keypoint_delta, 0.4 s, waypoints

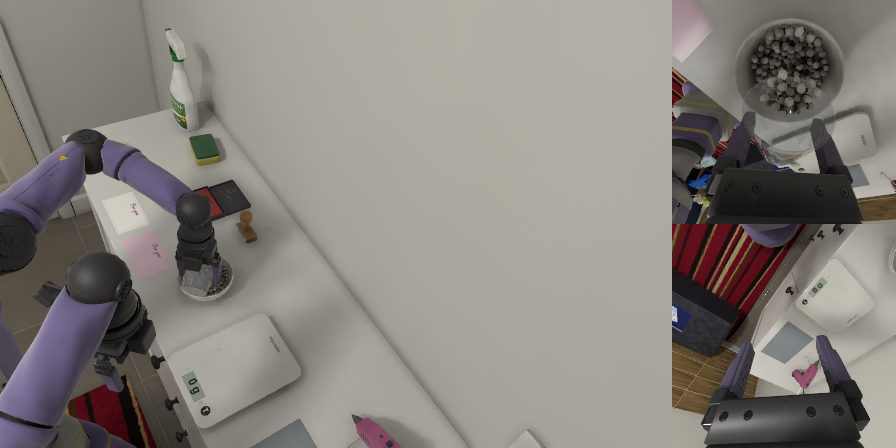R -208 663 331, 0 100 0, 20 0 98, 68. L -186 881 635, -1 100 -8, 99 0 -13, 60. Camera 971, 8 74 67, 99 -11 0

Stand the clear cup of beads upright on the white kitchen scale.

R500500500500500500500500500 L494495455501493572520494570
